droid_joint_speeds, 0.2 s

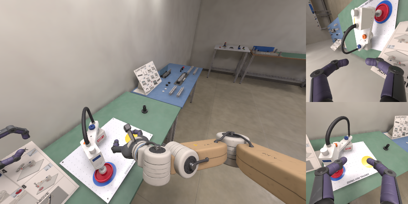R joints 54 13 -82 122 2 -87 154, 421 30 272, 79 37 -48, 44 -89 5, 50, tips 0 -34 146, 0 33 147. L joints 41 92 -36 127 -39 4 83, 421 341 328, 64 -48 -60, -38 49 -79, 37, tips 0 27 130, 0 -27 131. Torso joints 578. Base. Camera 102 -17 664, 79 -18 -58, -22 -98 0

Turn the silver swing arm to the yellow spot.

[-0.12, -0.29, 0.05, -0.24, -0.08, 0.52, -0.21, 0.61, 0.000, 0.000, 0.000, 0.000, 0.000, 0.000, 0.00, 0.00, 0.00, 0.00, 0.00, 0.00, 0.00, 0.70, 0.000, 0.000, 0.000, 0.000, 0.000, 0.000, 0.000, 0.000, 0.000, 0.00]
